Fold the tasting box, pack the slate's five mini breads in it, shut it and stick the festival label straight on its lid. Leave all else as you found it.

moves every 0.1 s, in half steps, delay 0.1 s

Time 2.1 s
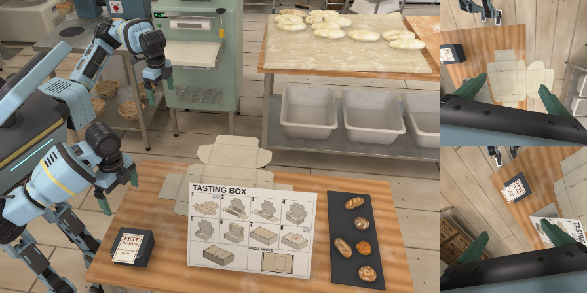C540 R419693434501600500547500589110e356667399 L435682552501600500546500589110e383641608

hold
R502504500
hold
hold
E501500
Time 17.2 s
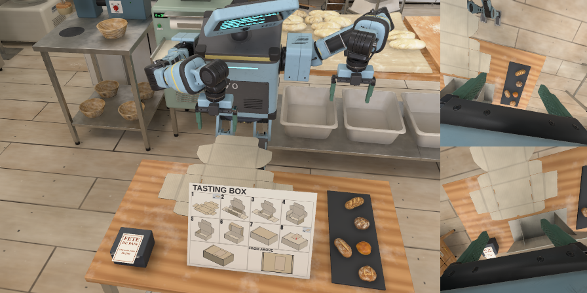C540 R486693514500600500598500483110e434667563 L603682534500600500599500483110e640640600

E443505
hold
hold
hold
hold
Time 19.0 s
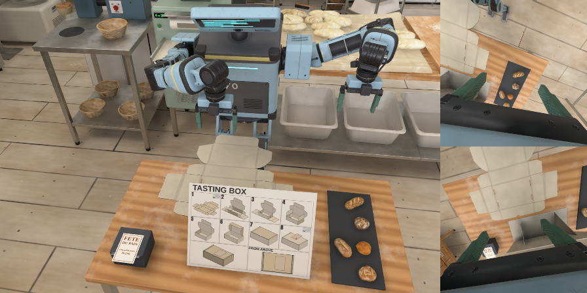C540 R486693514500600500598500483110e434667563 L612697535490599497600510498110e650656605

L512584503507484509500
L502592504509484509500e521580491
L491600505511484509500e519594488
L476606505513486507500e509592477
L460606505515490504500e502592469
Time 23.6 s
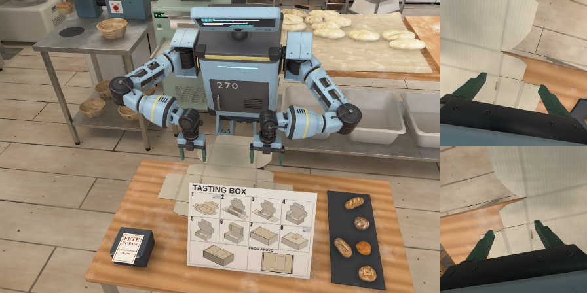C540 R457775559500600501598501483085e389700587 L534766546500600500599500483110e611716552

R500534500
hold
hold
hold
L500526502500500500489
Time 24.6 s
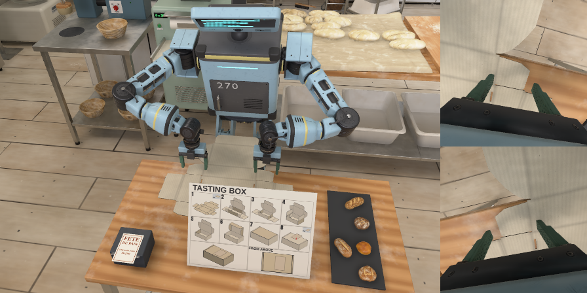C540 R457782559499600500598501483097e390703587 L535782546499600501598501483080e612723556

R501526506 L502526500501500508500
R498520504500500502500 L492518501
R498510500 L480508504
L474502505
L474500505
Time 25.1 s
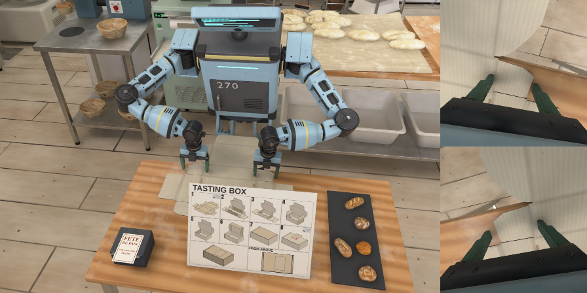C540 R457785560497600500598503482096e391705586 L533786547496600501598504483081e611726557

L480498504
L482496504
L484492504
L486482502e497490492
L484474502
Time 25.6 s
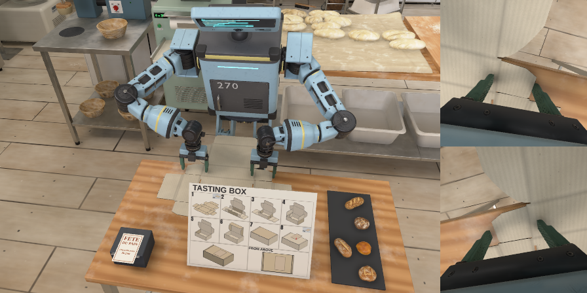C540 R457785560497600500598503482096e391705587 L531784547497600501599503483081e609725556

L480466502
L478464503
L478466503
L484474502
L518488496
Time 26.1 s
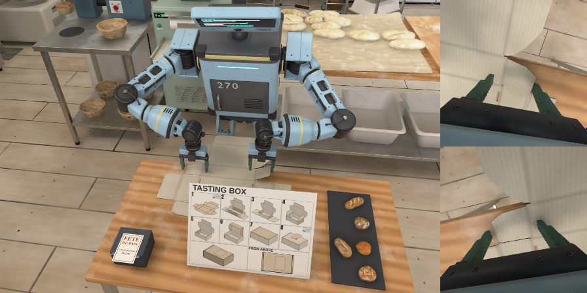C540 R457785560497600500598503482096e391705587 L529776547497600501598503483081e607723553

L551502490
L547504490
hold
hold
hold
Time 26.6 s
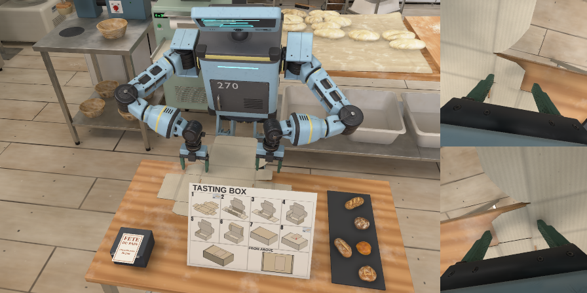C540 R457785560497600500598503482097e391705586 L536776546496600501598505483080e615721557

hold
L498516498
L494532499500498500500
L492538501
L492532503
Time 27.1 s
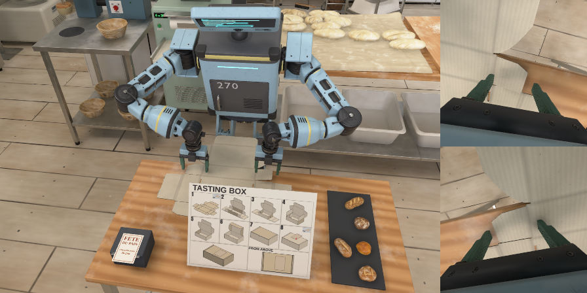C540 R457785560497600500598503482096e391705586 L535782546496600502599505484080e614724558

L492526501
L488520501e490504497
L482510502
L476502503
L474502505
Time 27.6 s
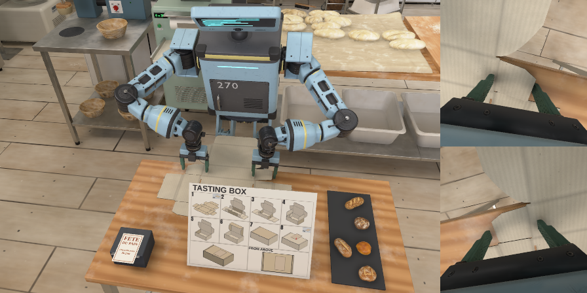C540 R457785560497600500598503482096e391705586 L532786547496600501599504484081e610726557

L476498505
L478496505
L482492502
L482484502
L482474502
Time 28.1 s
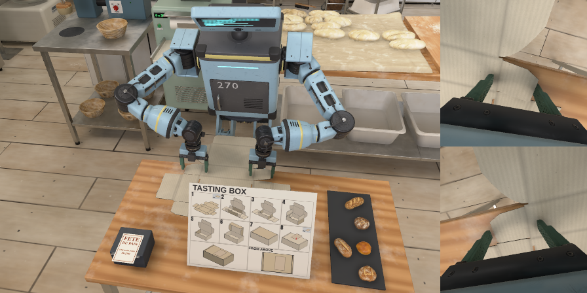C540 R457785560497600500598503482096e391705587 L530784547498600501599503484082e607726555

L480468504
L478464505
L482468504
L494476503
L530490496
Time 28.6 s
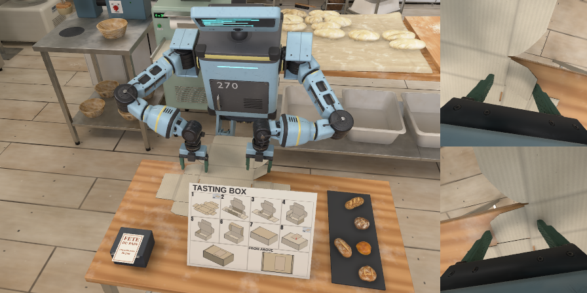C540 R457785560497600500598503482096e391705587 L526776548496600501599504483080e606724553

L559502491
L547506492
R502508502 L518502496
hold
hold
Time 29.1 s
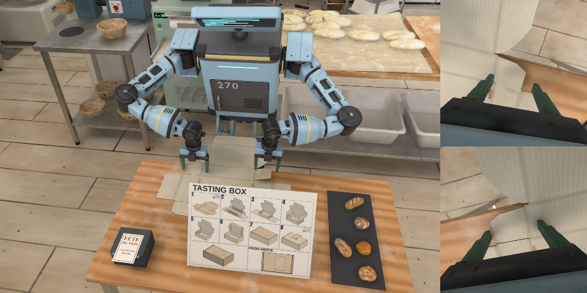C540 R457785560497600500598503482097e391705586 L535776547495600501599505483080e614722557

L500516498
L498534496
L496540497e496510502
L494534499
L492524499498500500500
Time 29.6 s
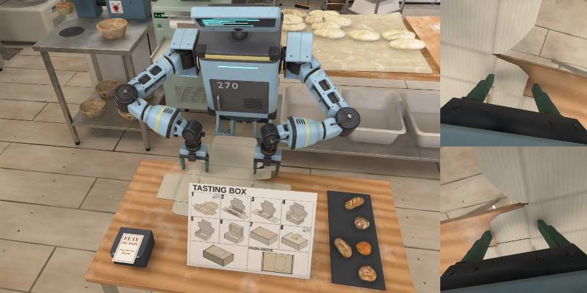C540 R457785560497600500598503482096e391705587 L534783546496600501599505484080e613724557

L488518501
L482510502
L476504505
L472500505500500502500
L476498503
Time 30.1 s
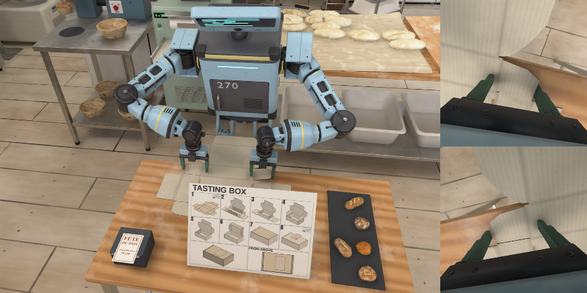C540 R457785560497600500598503482096e391705586 L530786547496600501599504484081e608726556

L478496505
L482494504
L484486502
L484478502
L482470504
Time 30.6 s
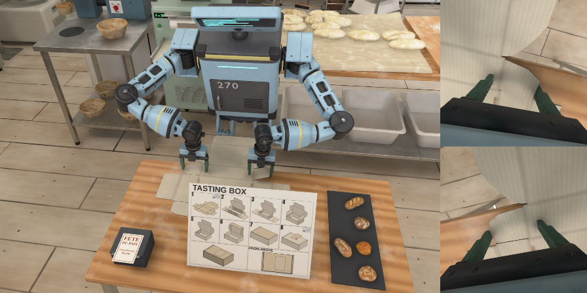C540 R457785560497600500598503482096e391705587 L528782547497600500599503484081e607726555

L480468504
L486470504
L500474500
L533486492
L559500489
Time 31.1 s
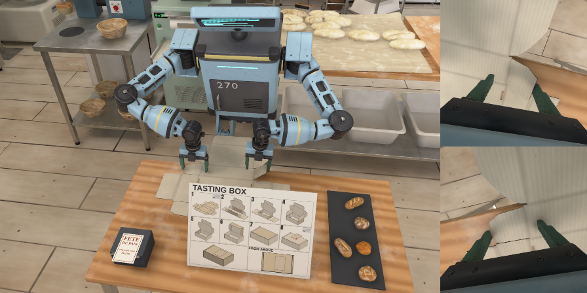C540 R457785560497600500598503482096e391705587 L528775547495600500599505484080e608723554

L545504493
L516502496
hold
hold
hold
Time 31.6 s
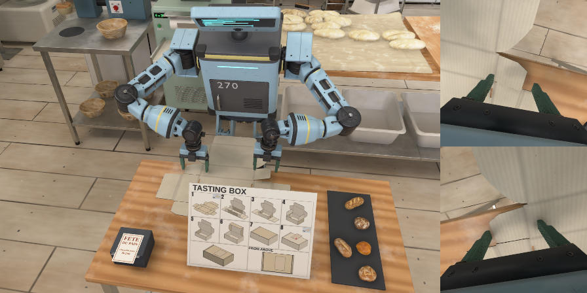C540 R457785560497600500598503482096e391705586 L534776546495600501599505484080e613722557

hold
L502518498e502500500
L504536498
L500540500
L494534501
L490528501
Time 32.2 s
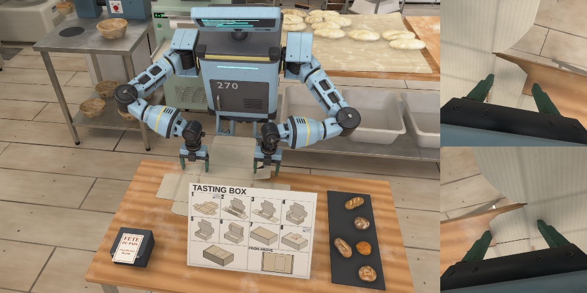C540 R457785560497600500598503482096e391705587 L534783546495600501599505484080e613725557

L488520503
L482510504
L476502505
L468502506
L470502506
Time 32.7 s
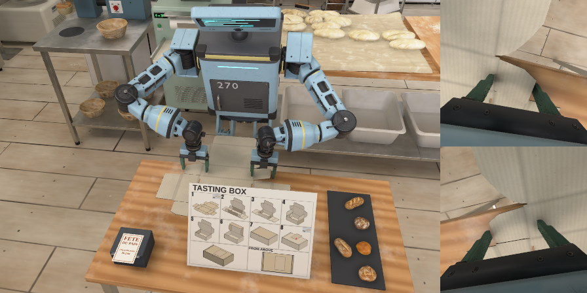C540 R457785560497600500598503482096e391705586 L530786547496600501599504484080e608727556

L474498505
L480494502
L482486502
L484478502
L482472502
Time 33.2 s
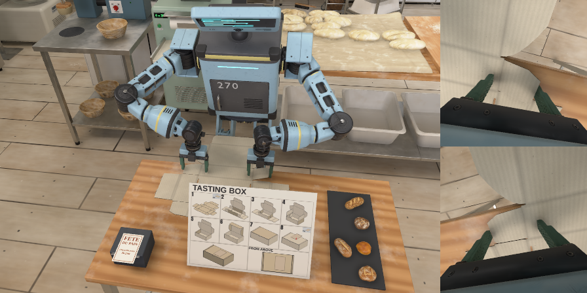C540 R457785560497600500598503482096e391705587 L527783547497600500599503484081e606727555

L480470502
L488470499
L504476498
L537488491e539480507
L563500490e561476519
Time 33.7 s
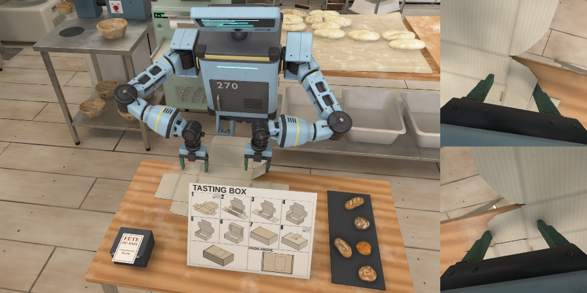C540 R457785560497600500598503482096e391705587 L526776547495600501599505483080e607724554

L550504494
hold
L500500498
hold
hold
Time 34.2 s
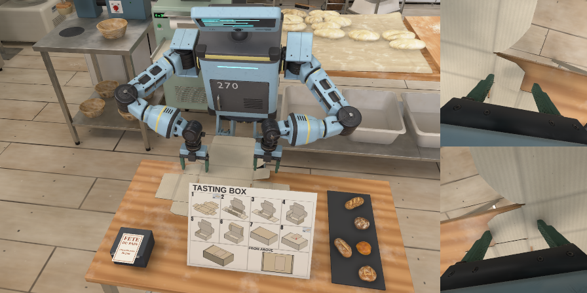C540 R457785560497600500598503482097e391705586 L534777546495600501599505484080e613722556

hold
L492534501
L480560502
L468544506
L459504507500500500500
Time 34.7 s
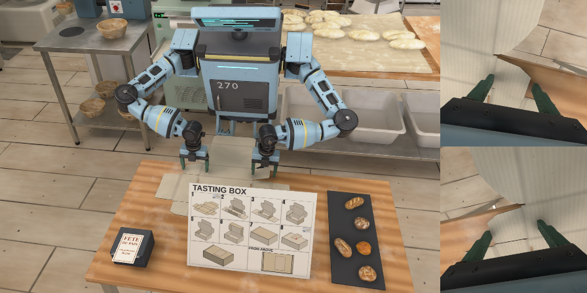C540 R457785560497600500598503482096e391705587 L530785547495600501599505484080e609726557

L455466509
L449440510500500502494
L441440511501502506500
L441456509503502508479
L450472506504500514500
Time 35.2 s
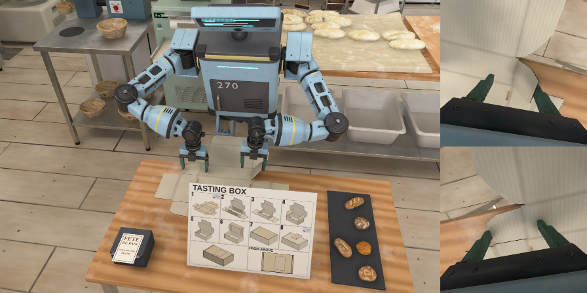C540 R457785560497600500598503482096e391705587 L517773549494600502598506483080e598725551

L456488505503500522465e494504501
L463506507503500528500
L466518506506500530467
L470530504506500530500
R498506502500500502494 L472536503505500526500
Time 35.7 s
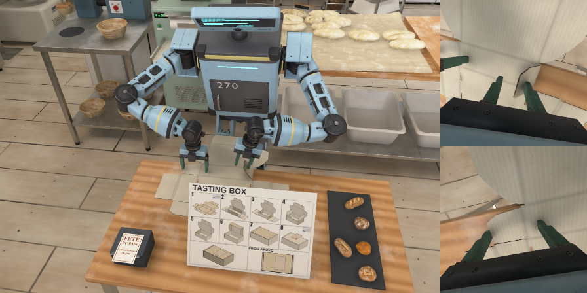C540 R457785560497600500598503482096e391705587 L507775551471595505594530484040e600730554

R482500502500498496500 L478540505502500518500
R464494504499498492486 L486538502501500512500
R468494504499500490500 L492524503
R486498502499500490500 L496512502
R500506500
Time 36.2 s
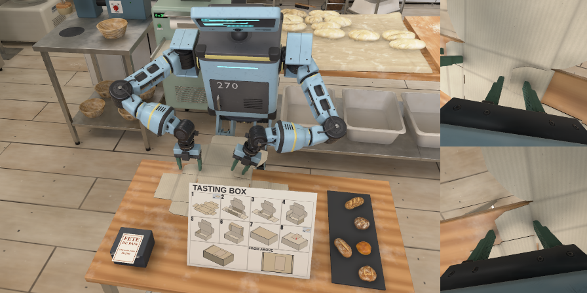C540 R451784560504600499598495483080e384703594 L504781551462592507591539484040e601734558

R508512499
R518510498
R524504495
R524502495
R526500495
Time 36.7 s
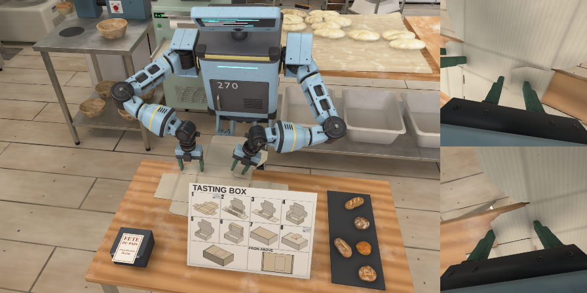C540 R454786560503600499598497482082e387705591 L504781551463593506591538484041e601734558

R522496495
R518492496 L494508503
R514484498
R514476498
R520468496
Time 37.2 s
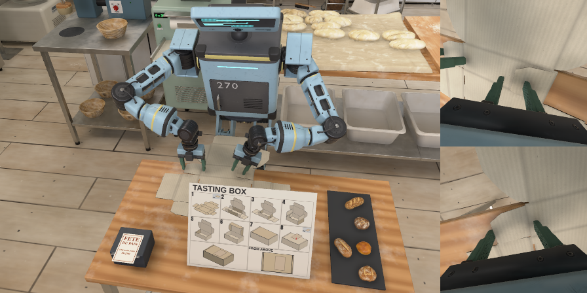C540 R456783560503600499598497483082e387704590 L505781551463593506591537484041e601734558

R524464495
R526466497
R518474500
R483488506e479486523
R449500512e459486547
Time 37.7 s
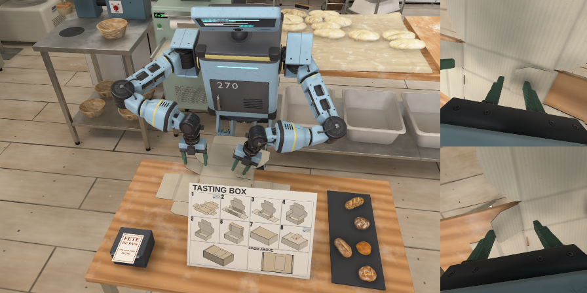C540 R457776560503600499599497483080e387700590 L505781551463593506591538484040e601734558

R455504509e467490540
R482502504
hold
hold
R502536498
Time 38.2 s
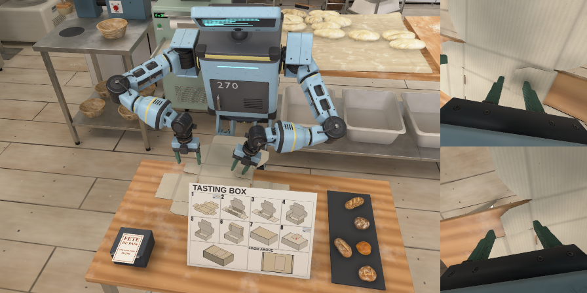C540 R451776561505600499598495483080e383699595 L504781551462592507591539484040e601734558

R507566495
R521552491
R531514488
R529486492
R526470495
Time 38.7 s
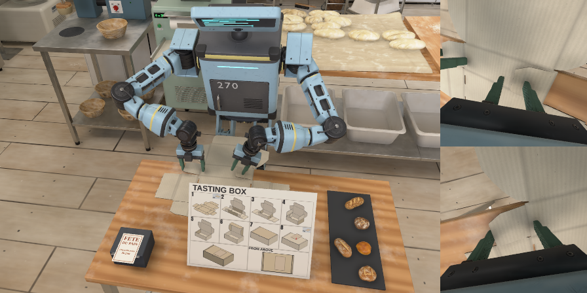C540 R456784559504600499598496483082e387704590 L504781551463592507591538484040e601734558

R534462494
R541458493500500496493
R551458492499500494500
R561462491499498488482
R553474492496500484500
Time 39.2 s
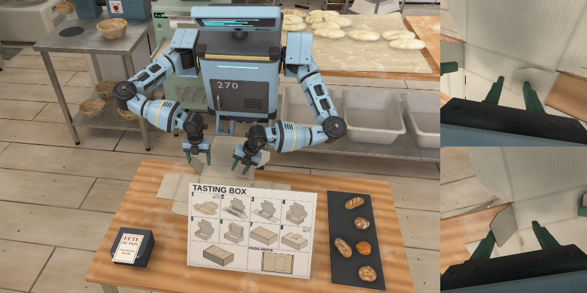C540 R466773558506600499598494483061e392701584 L504781551463593506591538485040e601734558

R545488491495500478484
R537506493495500472500e490514513
R531520492494500468494e483522522
R527532493494500470500
R527536493495500474500
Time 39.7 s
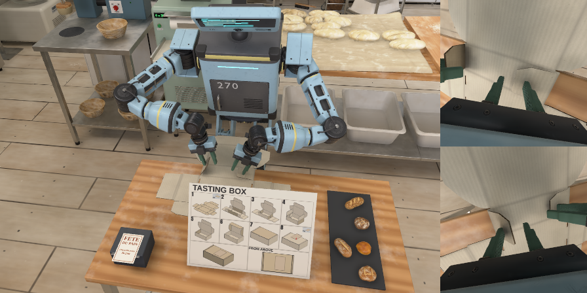C540 R476775556529595494594470483041e390706587 L504781551463593506591538484040e601734558

R523538493498500482500
R516534496499500488500
R508522497
R502504498500500498504 L496504500500500502505
R498482496500500504500 L500482496500500500500
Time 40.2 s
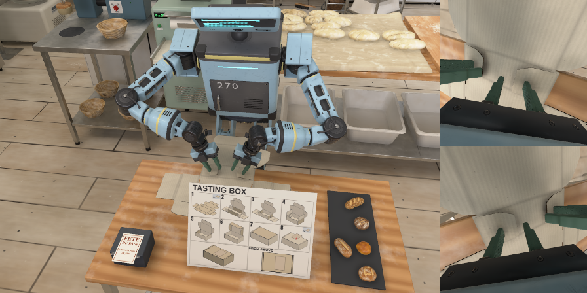C540 R480781555539592493591461484044e391711589 L504781551463592506591538484041e601734558

R490462487501500510516 L504458485499500492519
R471442457502500520500 L516440450498500480500e479450460
R445442426506500530516 L528442412494502470516e466434450
R419464395508500533500 L539464374494502466500e464438456
R403492377508500533511 L549494353496500468511e466450466
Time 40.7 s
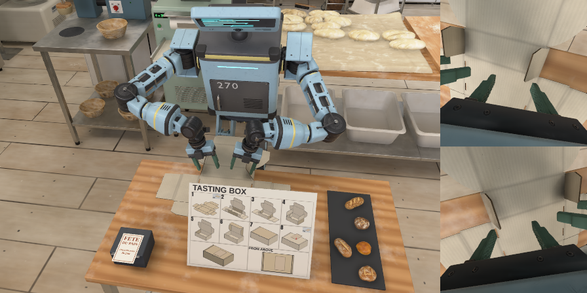C540 R469769540519598496597480483075e394700582 L510769533481598503597519483075e595722549

R398512371505500528500 L552514347497500474500
R401526379503500522500 L553528351495500478500
R417540395502500516500 L539540370496500484500
R439546413501500510500 L522548397497500488500
R465540446499500506500 L508542437
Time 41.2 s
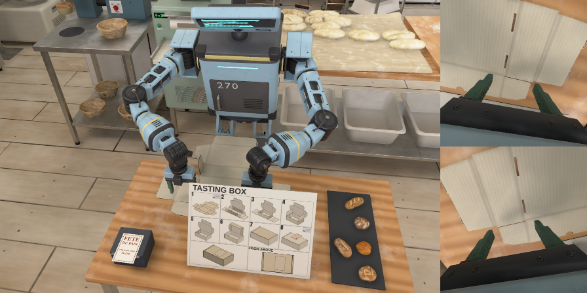C540 R446777510502600501598498482085e406701573 L521777497499600502599501483085e583716543

R485530474 L503530471
R497518492 L501514492
hold
hold
hold
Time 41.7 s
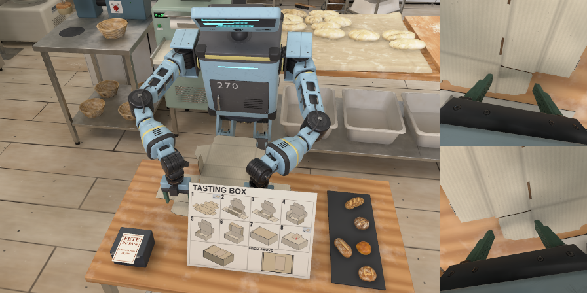C540 R444781507500600500598500482085e409703572 L521781493500600501598500483085e579717543

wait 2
L506500497
R500502500500500500495 L509502495498500498512
R498514498500500496500 L505514495497498494500
R498528498499500490500 L498524500499500492500
R502530500 L496526502499500494500
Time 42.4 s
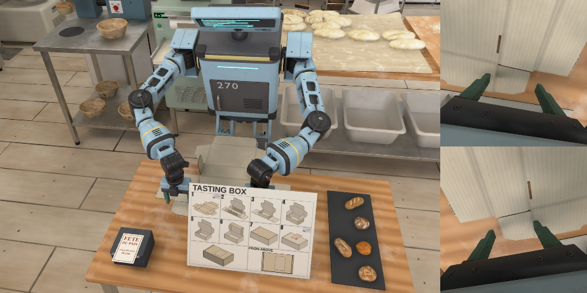C540 R444782506502600499598498482080e408705573 L523783493503600499599497483097e578718544

R508520499 L498520500
R520508498
R528504497
R526504497
R522502497
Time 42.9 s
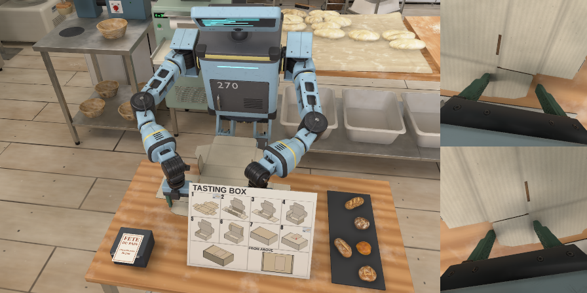C540 R447786506503600499598497482082e411707571 L522785493503600499599496483096e577719544

R522500497
R520494498500498496500
R516486498
R514476496
R518468496
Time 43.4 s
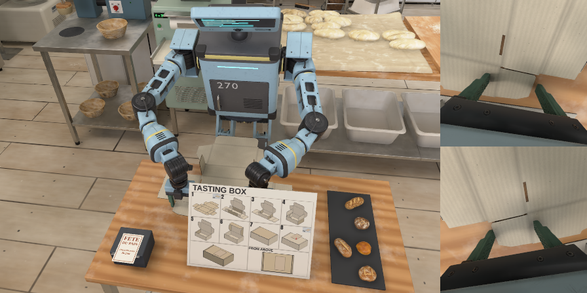C540 R448784506503600499598497482081e411706571 L522785493503600499599496483096e578719544

R522462495
R524466495
R514474496
R480488504
R449502510
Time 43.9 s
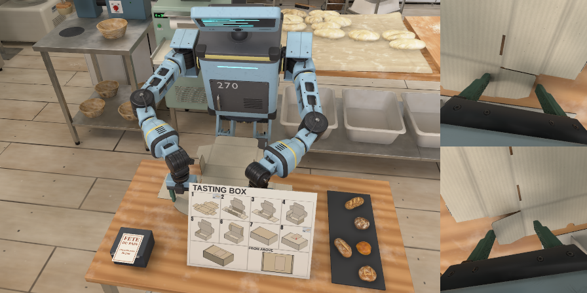C540 R451776506504600499598496483081e410702571 L522785493504600499599496484096e577719544

R453506510
hold
hold
hold
R505534495
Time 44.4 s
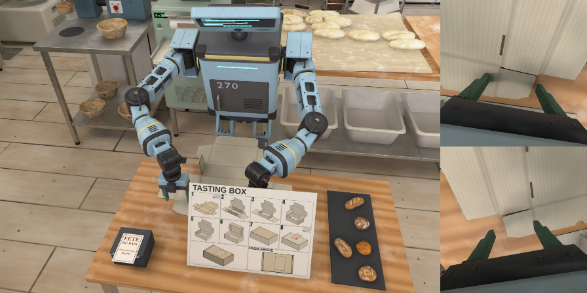C540 R444777507505600499598495483080e406702574 L522785493503600499599497483097e577719544

R511562495
R528548495
R535512490
R531486490e518486486
R526472495
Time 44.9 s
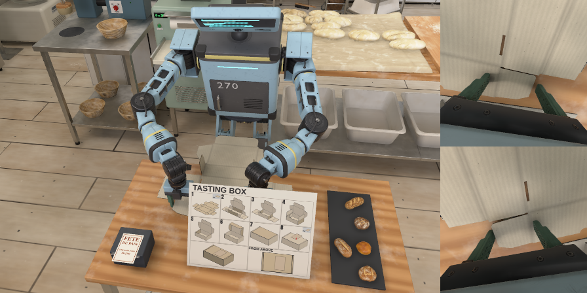C540 R449785506504600499598496482081e412706571 L522785493503600499599497483096e577719544

R534460494500500498500
R544456495500500496493
R551456492 L498510502
R557462491499498492478
R557476489498500484500
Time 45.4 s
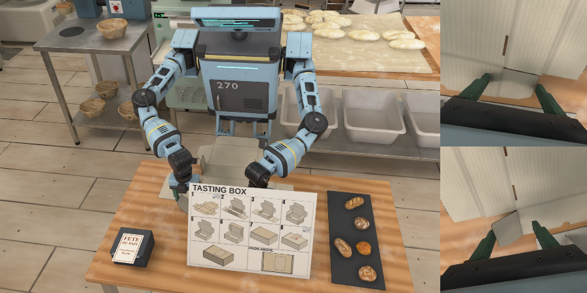C540 R457773504504600499598496482068e415700568 L522785493504600499599496484096e578719544

R547490490497500476484
R537506492495500472500
R531520492494500468494
R531532492494500470500
R527536491495500476500 L500508502502500498494
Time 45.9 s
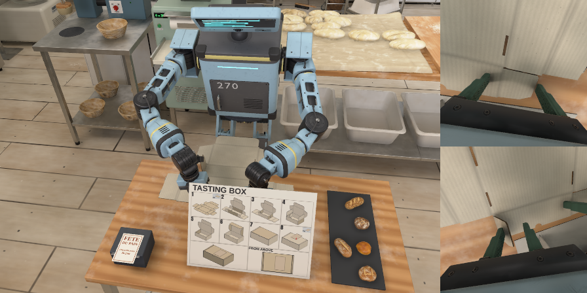C540 R468774502527596495595472483040e414707570 L522785493503600499599497484096e578719544

R523538493496500482500 L510500499502502504500e512494499
R516536496499500488500 L520492496501502508484
R510524499499500494500 L520490496501500510500
R504512500 L510498499503500510500
L500508500
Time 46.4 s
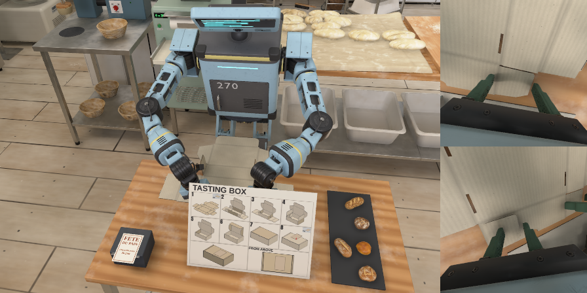C540 R473781501538592493591461484040e416712571 L525784492497600501598503483080e583718544

L492514499500500502500
L482510502
L476504503
L472500503
L470498506
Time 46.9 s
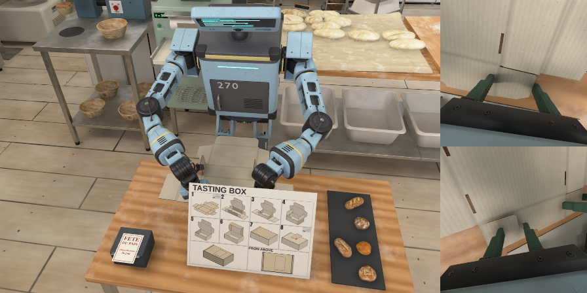C540 R472782501537593493591462484040e416712571 L523786492496600501599504483081e580719544

L474494505
L482492504
L484484504
L482476504
L478466505
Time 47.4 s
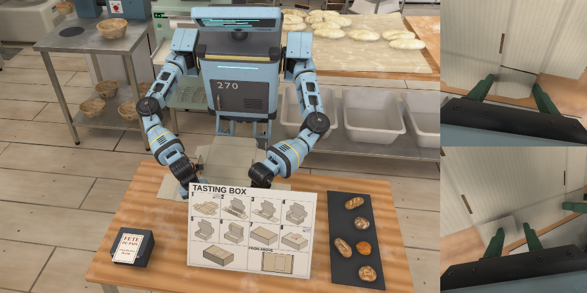C540 R472781501537593493591463483040e416712571 L521784493497600501599503483081e580718544

L474462505
L472466505
L480476504
L516492498
L549506492e547498504
